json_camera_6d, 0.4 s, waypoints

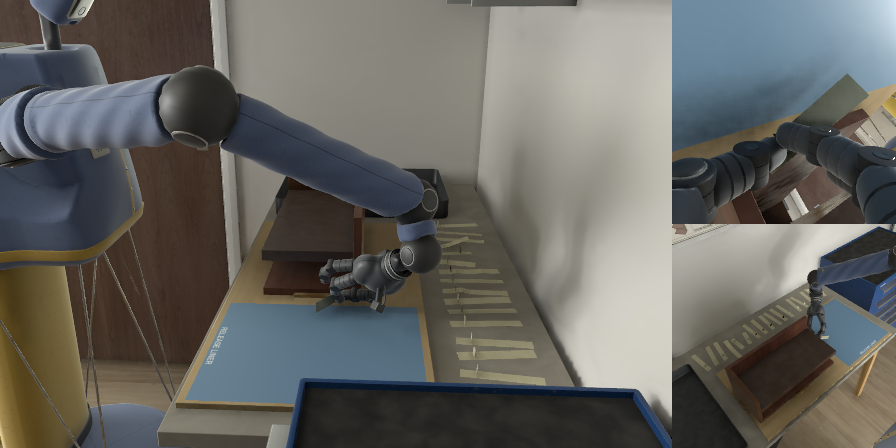R 17 148 1351, -53 36 77, -82 -43 -37, 12, tips 0 -9 177, 15 3 174, -15 46 178. Base. Camera 649, 0 -94 -34
{"arm": {"position": [0.017, 0.148, 1.351], "rotation": [-0.199, 0.827, -0.526, -0.825, -0.432, -0.366], "gripper": 0.012, "thumb": [0.000, -0.009, 0.177], "index": [0.015, 0.003, 0.174], "middle": [-0.015, 0.046, 0.178]}, "base": [0.000, 0.000, 0.000]}

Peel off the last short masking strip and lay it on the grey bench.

{"arm": {"position": [0.017, 0.146, 1.340], "rotation": [-0.198, 0.826, -0.527, -0.824, -0.431, -0.367], "gripper": 0.009, "thumb": [0.000, -0.008, 0.176], "index": [0.015, 0.000, 0.172], "middle": [-0.015, 0.046, 0.178]}, "base": [0.000, 0.000, 0.000]}
